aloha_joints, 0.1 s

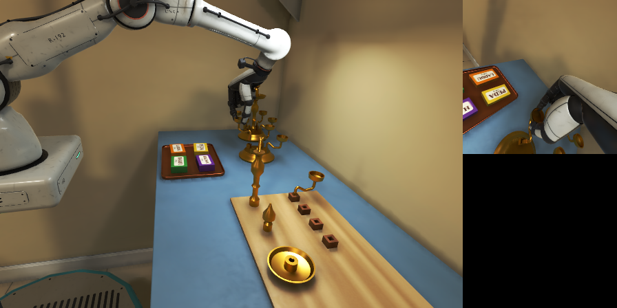R joints -8 55 50 6 100 -137, 715 221 137, 0 0 -100, -29 96 0, 18, tips 22 38 176, 22 91 178, 10 64 89, -14 61 79, -31 59 72. Torso joints 505. Base. Camera 393 -678 392, 29 87 -39, 95 -30 5
[-0.139, 0.957, 0.871, 0.099, 1.749, -2.393, 0.13, 0.022, 0.038, 0.176, 0.022, 0.091, 0.178, 0.010, 0.064, 0.089, -0.014, 0.061, 0.079, -0.031, 0.059, 0.072, 0.505, 0.000, 0.000, 0.000]

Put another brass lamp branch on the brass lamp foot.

[-0.140, 0.970, 0.855, 0.092, 1.763, -2.397, 0.02, 0.024, 0.061, 0.170, 0.025, 0.070, 0.171, 0.010, 0.064, 0.089, -0.014, 0.061, 0.079, -0.030, 0.059, 0.073, 0.505, 0.000, 0.000, 0.000]
